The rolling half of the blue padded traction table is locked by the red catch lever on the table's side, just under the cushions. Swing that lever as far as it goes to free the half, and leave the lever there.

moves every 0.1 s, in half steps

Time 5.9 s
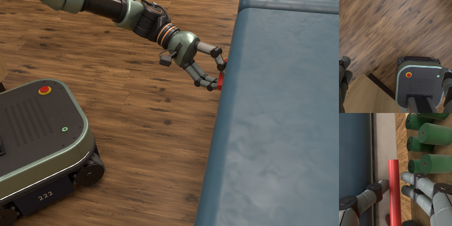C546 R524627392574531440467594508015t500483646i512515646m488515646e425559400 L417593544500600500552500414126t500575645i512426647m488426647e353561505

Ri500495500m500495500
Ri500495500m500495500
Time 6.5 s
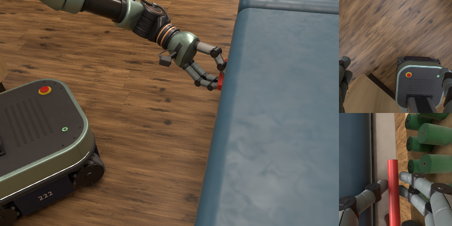C546 R524627392574532440466594508012t500482646i512513647m488508647e425559400 L417593544500600500552500414126t500575645i512426647m488426647e353561505

Rt500507498i500493498m500496498
R498500501506500498500t500509497i500492497m500495497
R498506501515502494500t500509497m500494497
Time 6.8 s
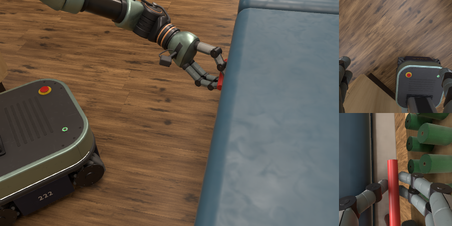C546 R524627392574532441467594509009t500483645i512511646m488508646e425559400 L417593544500600500552500414126t500575645i512426647m488426647e353561505

R496512502524502490500t500510496i500492497m500493497
R496518502530502489500t500512496i500492497m500493497
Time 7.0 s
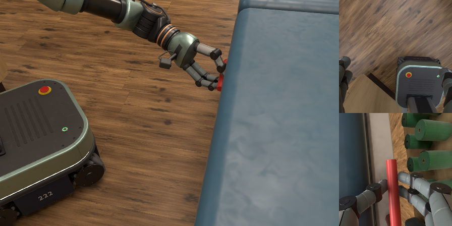C546 R524628393575534443470594517008t500483645i512511646m488507646e424559399 L417593544500600500552500414126t500575645i512426647m488426647e353561505

R497518503535504490500t500513494i500491496m500492496
R497518508537504489500t500515494i500490496m500491496
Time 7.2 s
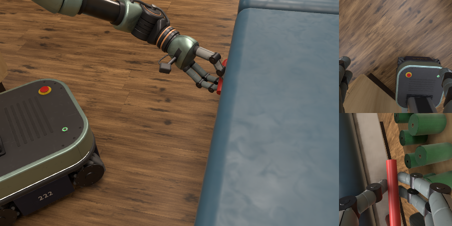C546 R524631393575538446474592528008t500483645i512510646m488506646e423559398 L417593544500600500552500414126t500575645i512426647m488426647e353561505

R497518508536504487500t500517492i500489495m500490495
R498518510536504487500t500516493
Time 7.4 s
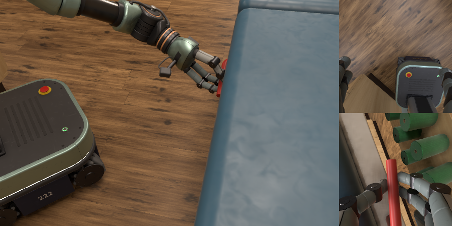C546 R525632393576541450479589540007t500483645i512510646m488506646e423560397 L417593544500600500552500414126t500575645i512426647m488426647e353561505

R496518512538504488500
R497516514538504488500i500489496
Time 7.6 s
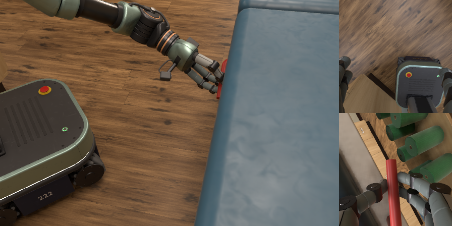C546 R525634394577544454483584551007t500483645i512510646m488506645e422560396 L417593544500600500552500414126t500575645i512426647m488426647e353561505

R497516514538504488500
R498514516537504489500
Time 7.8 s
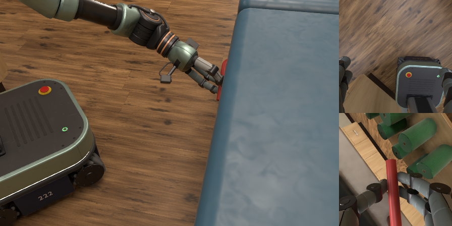C546 R525636396578546459487577562007t500483645i512510646m488506645e422560395 L417593543500600500552500414126t500575645i512426647m488426647e353561505

R498512516537504489500
R501512517537506491500
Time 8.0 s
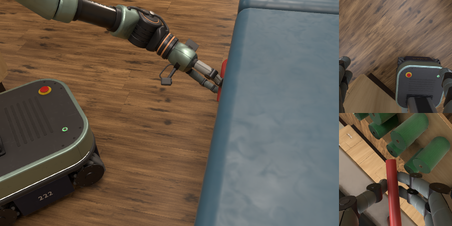C546 R526638397580548463491569572007t500483645i512510646m488506645e421560394 L417593544500600500552500414126t500575645i512426647m488426647e353561505

R499510518537506491500
R500508520538504488500
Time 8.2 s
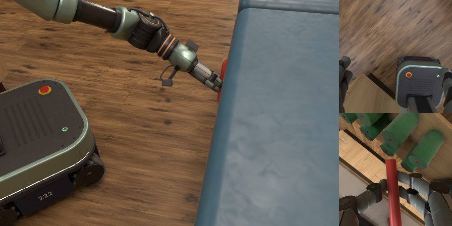C546 R526639398580550468495559580007t500483645i512509646m488505645e421560393 L417593544500600500552500414126t500575645i512426647m488426647e353561505

R500508520538504488500
R499506522537504491500
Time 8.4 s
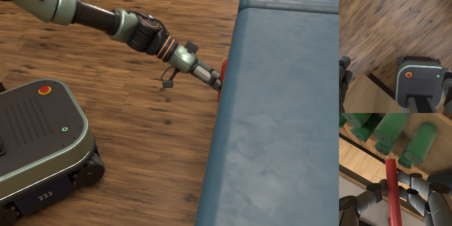C546 R526640400582551473498548587007t500483645i512509646m488505645e421560392 L417593544500600500552500414126t500575645i512426647m488426647e353561505

R499506524537506491500t500517493m500492497
R499504524537506491500
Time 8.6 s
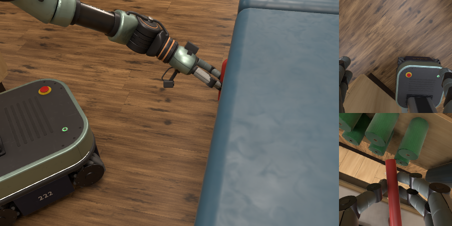C546 R527641402583551478501537593007t500483645i512509646m488505645e421560392 L417593543500600500552500414126t500575645i512426647m488426647e353561505

R499500522536504492500
R497500519527502493500
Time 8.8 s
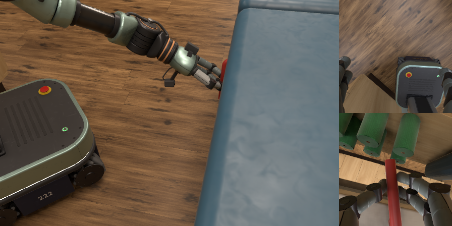C546 R527641404584551483504526597006t500483645i512508646m488504645e421560391 L417593544500600500552500414126t500575645i512426647m488426647e353561505

R496500517520502496500
R496500517i500493497m500494497 L498500501
